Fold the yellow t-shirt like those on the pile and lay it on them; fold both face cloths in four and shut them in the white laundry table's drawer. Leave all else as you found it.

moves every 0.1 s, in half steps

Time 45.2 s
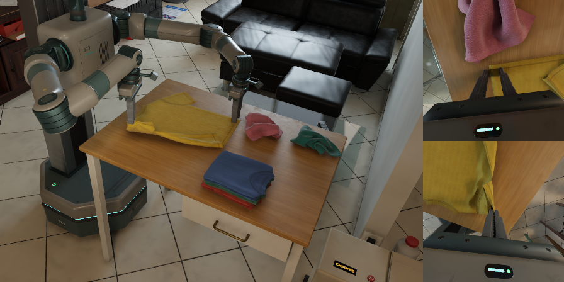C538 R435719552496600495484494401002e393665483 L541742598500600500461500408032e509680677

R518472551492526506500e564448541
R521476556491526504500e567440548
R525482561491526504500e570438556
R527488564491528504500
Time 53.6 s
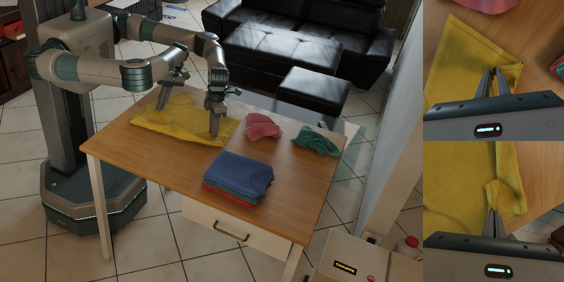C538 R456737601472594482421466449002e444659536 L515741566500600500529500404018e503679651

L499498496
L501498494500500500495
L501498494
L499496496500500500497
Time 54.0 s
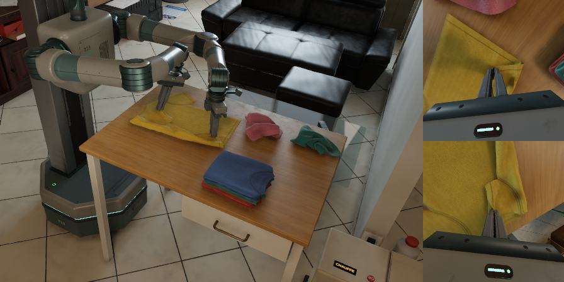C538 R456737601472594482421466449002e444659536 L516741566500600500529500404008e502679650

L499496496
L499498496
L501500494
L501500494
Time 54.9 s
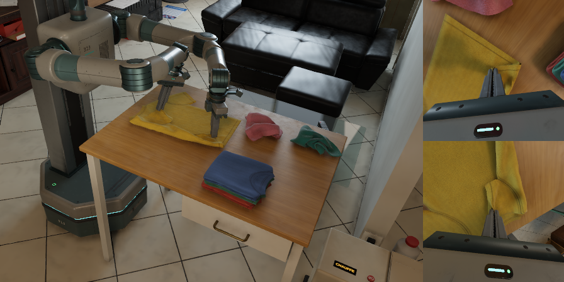C538 R456737601472594482421466449002e444659536 L516740564500600500529500404003e502679648

L498488497498504497500
L500478493497508495500
L500470493495514493500
L502462489494520492500
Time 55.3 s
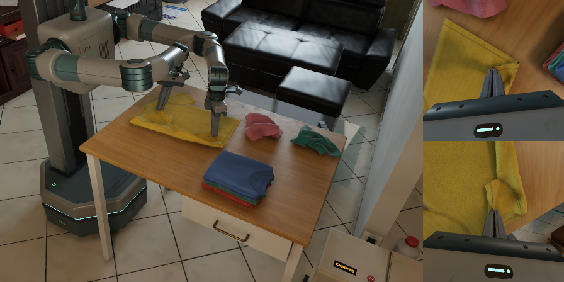C538 R457737601472594482421466449002e444659536 L516738563503600499525498403003e502677648

L503460486494524492500
L502462479496526491500
L502466474496528491500
L503470469496530491500
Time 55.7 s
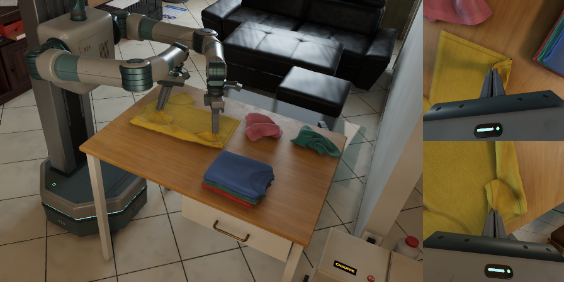C538 R456737601472594482421466449002e444659536 L517732560507600495510495401003e502674648

L503470466497530492500
L503474462497530492500
L503476459497530492500
L503480459496530491500
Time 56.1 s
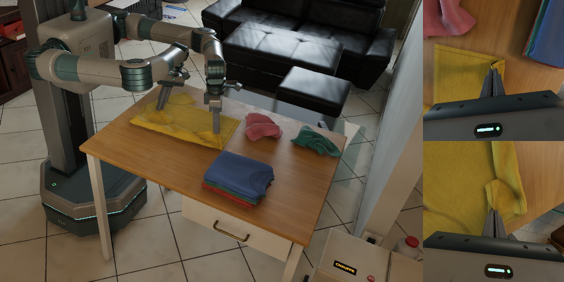C538 R456737601472594482421466449002e444659536 L518728554510599492493493400003e500671644

L502484457496530491500
L499488457498530489500
L495492455498530489500
L492500450496528488500
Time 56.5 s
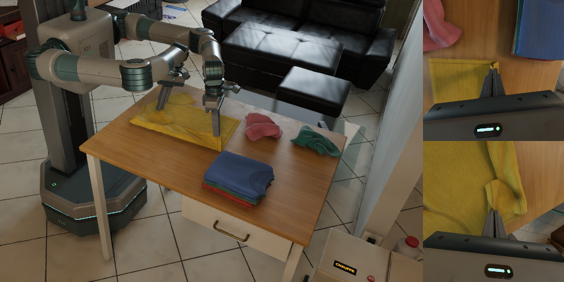C538 R456737601472594482421466449002e444659536 L518727547513598489476492403003e497670639

L488508447494526487500
L485516447494522487500
L485518450495520489500
L487516460496514491500
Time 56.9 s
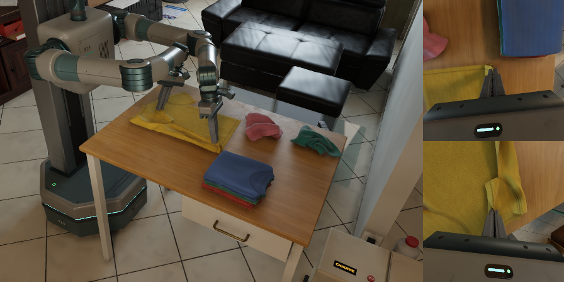C538 R456737601472594482421466449002e444659536 L516729538518597484464492407003e495671634

L490510471497510492500
L496504488
L500498500499504498500
L506494515501502502500
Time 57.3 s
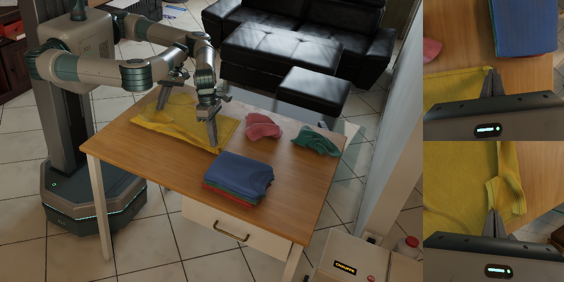C538 R456736601472594482421466448002e444659536 L516730536520597483461492408003e494671632

L511492524503500505500
L516492533505500507500
L516494537505500507500
L516498540503500508500
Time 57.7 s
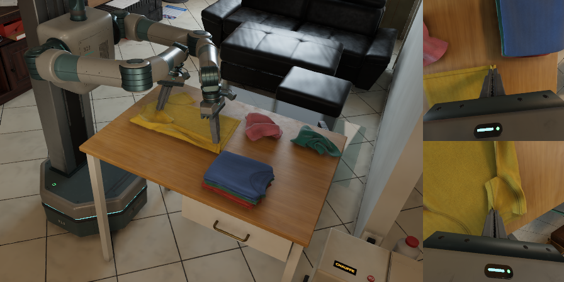C538 R456737601472594482421466448002e444659536 L518729541517597485461493408003e495671635

L516504540501500509500
L514512539501502509500
L514518539500502510500
L509522535499502513500
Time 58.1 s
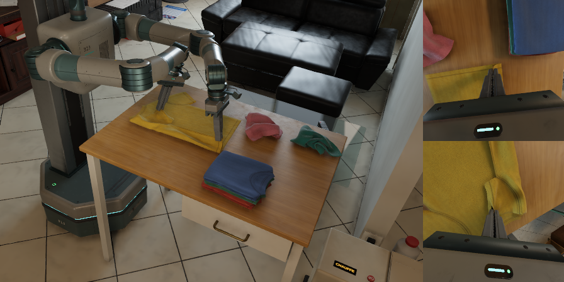C538 R456737601472594482421466449002e444659536 L521731547511598485460491409003e498672640

L509524530497500514500
L504526524497500514500
L504524519496500512500
L500522514497502509500
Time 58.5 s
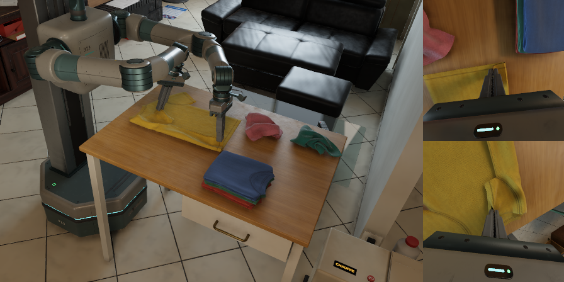C538 R456737601472594482421466449002e444659536 L522736551504599484461487409003e500676644

L500516510497502507500
hold
hold
L498500501
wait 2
